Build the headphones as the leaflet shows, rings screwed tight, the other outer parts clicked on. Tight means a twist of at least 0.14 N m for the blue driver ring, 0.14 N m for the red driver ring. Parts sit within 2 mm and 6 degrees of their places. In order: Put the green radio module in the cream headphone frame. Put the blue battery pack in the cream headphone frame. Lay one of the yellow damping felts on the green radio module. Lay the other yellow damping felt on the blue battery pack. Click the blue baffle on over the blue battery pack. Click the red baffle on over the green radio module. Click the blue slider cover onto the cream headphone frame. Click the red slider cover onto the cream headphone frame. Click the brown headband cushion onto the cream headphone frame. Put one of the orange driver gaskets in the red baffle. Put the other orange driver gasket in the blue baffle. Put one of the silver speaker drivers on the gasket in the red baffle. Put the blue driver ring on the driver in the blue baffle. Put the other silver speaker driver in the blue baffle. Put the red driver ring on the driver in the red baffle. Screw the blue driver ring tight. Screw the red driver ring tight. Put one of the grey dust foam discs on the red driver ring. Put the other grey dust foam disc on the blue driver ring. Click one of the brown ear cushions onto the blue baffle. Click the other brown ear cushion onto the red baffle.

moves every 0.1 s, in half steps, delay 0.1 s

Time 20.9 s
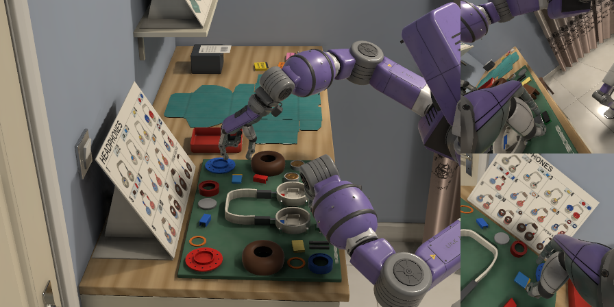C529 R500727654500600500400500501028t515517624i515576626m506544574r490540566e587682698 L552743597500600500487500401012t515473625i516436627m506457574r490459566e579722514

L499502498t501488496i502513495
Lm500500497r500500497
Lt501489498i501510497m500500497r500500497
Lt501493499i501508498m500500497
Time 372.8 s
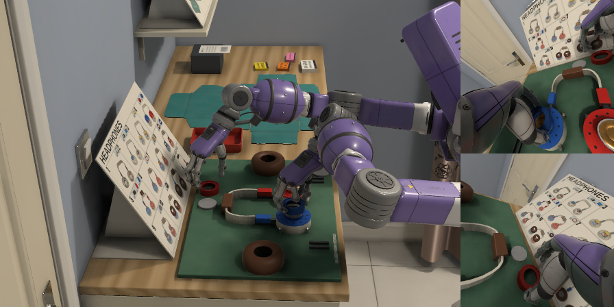C529 R481736640497600497423496437067t515506625i524588626m506588625r490540566e571703671 L533731601497600498584504553047t516485624i524424625m506423625r490457556e567690541

R501510502 L501502502e504484501
R501510502 L501502502
R502512499 L501506502e504488499
R500512500 L501508502
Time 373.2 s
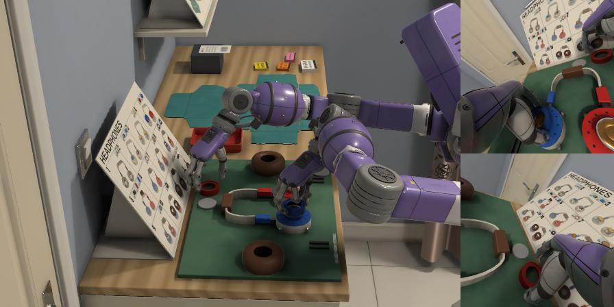C529 R482739641497600497423496437067t515506625i524588626m506588625r490540566e571706672 L534732601497600498584504554047t516485624i524424625m506423625r490457556e568688541

R500510500 L500504500e504488499
R500510500 L500504500
R502510499 L500504500t500485498e504486499
R502510499
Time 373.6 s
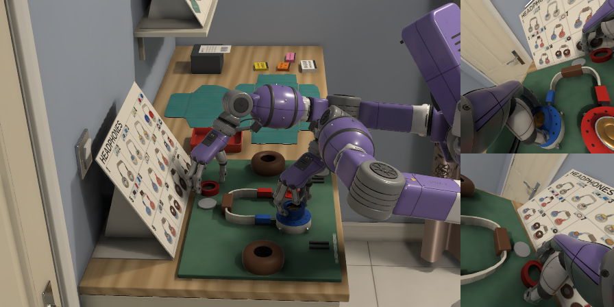C529 R482741641497600497423496437067t515506625i524588626m506588625r490540566e571707673 L534733601497600498584504554047t516485624i524424625m506423625r490457556e569686541

R501506502 L499500498
hold
hold
hold
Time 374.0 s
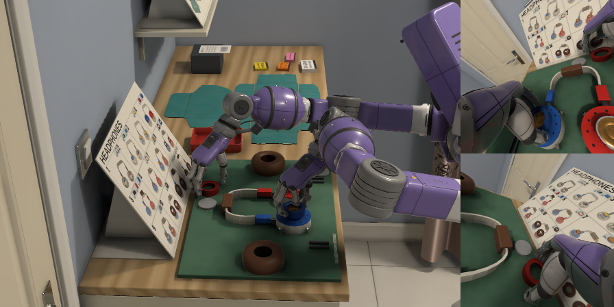C529 R482742641497600497423496437067t515506625i524588626m506588625r490540566e571708674 L534734601497600498584504554047t515485624i524424625m506423625r490457556e569684541

hold
Rt500503500i500497500m500496500 Le503492501
R499500498t500505500i500496500m500495500
Ri500496500m500495500 L500500500e506484500
R497500499t500504500i500496500m500495500 L500502500
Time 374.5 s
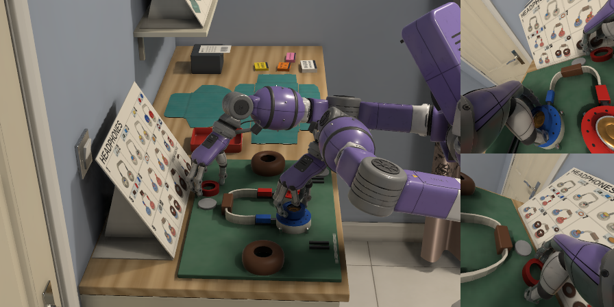C529 R482742641497600497423496437060t515509625i524585626m506584625r490540566e571708674 L534734601497600498584504554047t515485624i524424625m506423625r490457556e569684541

Rt500504500i500496500m500495500 Le505484503
Rt500504500i500495500m500495500 L498502501
Rt500504500i500495500m500495500
Rt500504500i500495500m500495500 L500502500
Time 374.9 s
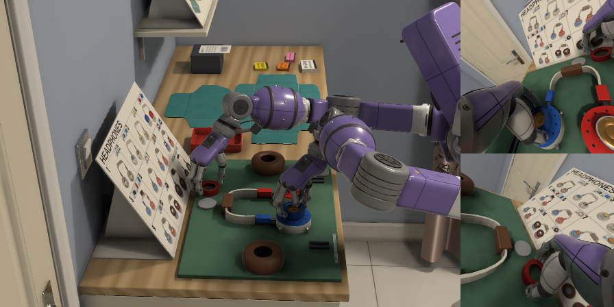C529 R481742641497600497423496437051t515513625i524580626m506579626r490540566e571708673 L533734601497600498584504554047t515485624i524424625m506423625r490457556e570681542

R500500500t500499500i500495500m500500499 L500502500
Rt500504499i500498499m500498499 L500504500
Rt500510499i499497499m500496499r500500498
Rt501517498i499495499m500493499r500500497 L500500500
Rt501515498i499494499
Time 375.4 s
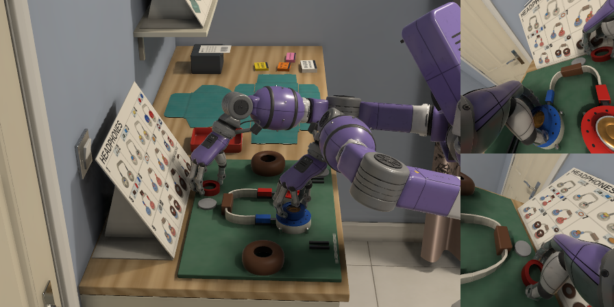C529 R482742641497600497423496437049t515514624i524577625m506577625r490540566e571708673 L533734601497600498584504554047t515485624i524424625m506423625r490457556e570681541

Rt501515498i499492499m500492498r500500497
Rm500491498r500500497
hold
Rr500500497
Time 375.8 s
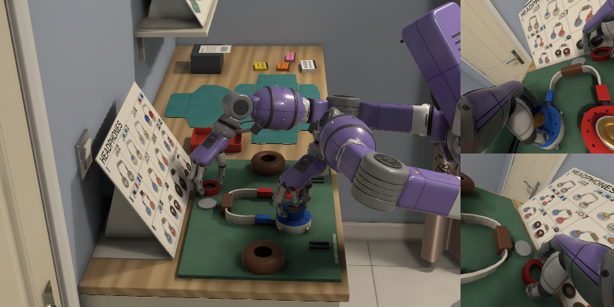C529 R482742641497600497423496437047t515515624i524577625m506577625r490540562e571708673 L533734601497600498584504554047t515485624i524424625m506423625r490457556e570681541

L500500500500502500500
Rm500492498r500501497 L500502500500512500500
L500502500500528500500
L500502500500536500500
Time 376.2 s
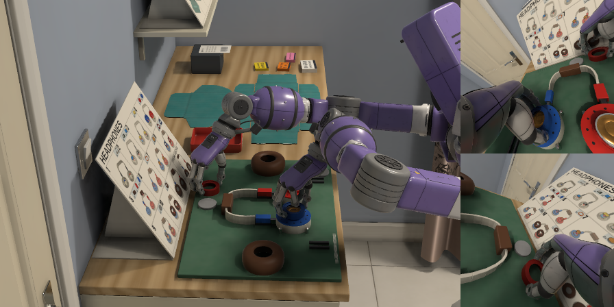C529 R481742641497600497423496437047t515515624i524577625m506577625r490541558e571708673 L533734601497600498587504549047t515485624i524424625m506423625r490457556e570681541

Rr500501498 L500502500500538500500
L500502500500538500500
L500502500500540500500
L500502500500538500500
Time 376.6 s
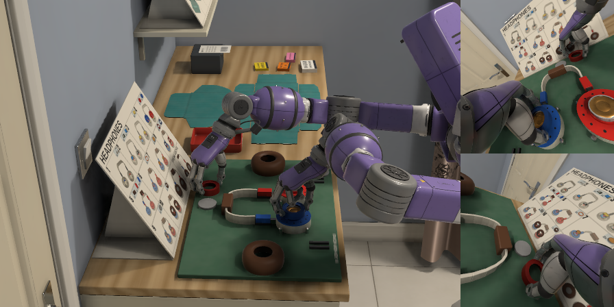C529 R482742641497600497423496437047t515515624i524577625m506577625r490542556e571708673 L533734601496600499597504524047t515485624i524424625m506423625r490457556e572683533

L500502500500538500500
L500502500502538499500
L500502500502538499500
L500502500500538500500
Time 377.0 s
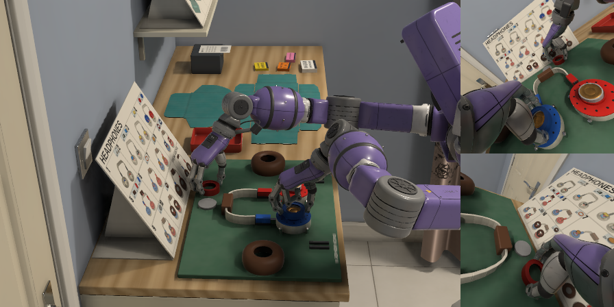C529 R482742641497600497423496437047t515515624i524577625m506577625r490542556e571708673 L534734601496600500600504497047t515485624i524424625m506423625r490457556e574685526

L500502500500540500500
L500504500500538500500
L500502500500538500500
L500502500500538500500
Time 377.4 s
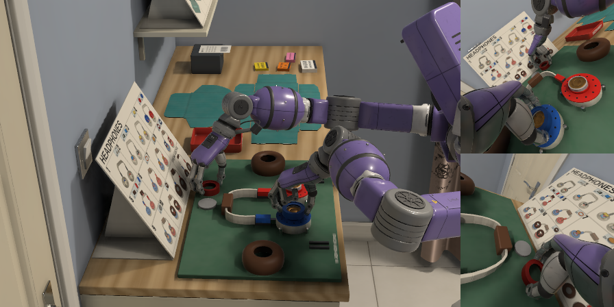C529 R482742640497600497423496437047t515515624i524577625m506577625r490542556e571708673 L534734601496600501595504470047t515485624i524424625m506423625r490457556e577689520

L500502500502538499500
L500502500502526499500
L500502500
hold
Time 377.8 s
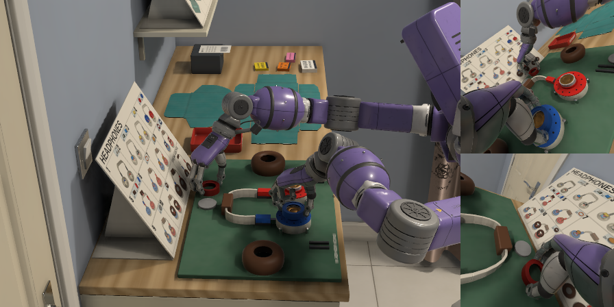C529 R482742640497600497423496437047t515515624i524577625m506577625r490542556e571708673 L534734601497600502586504449047t515485624i524424625m506423625r490457556e579692515

hold
hold
L500502500500506500500
L500504500500520500500
L500504500500532500500
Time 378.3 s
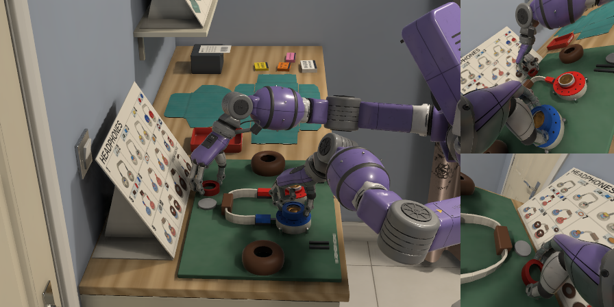C529 R482742641497600497423496437047t515515624i524577625m506577625r490542556e571708673 L534734601497600502584504447047t515485624i524424625m506423625r490457556e579692515

L500502500500538500500
L500502500500540500500
L500502500500540500500
L500502500500540500500
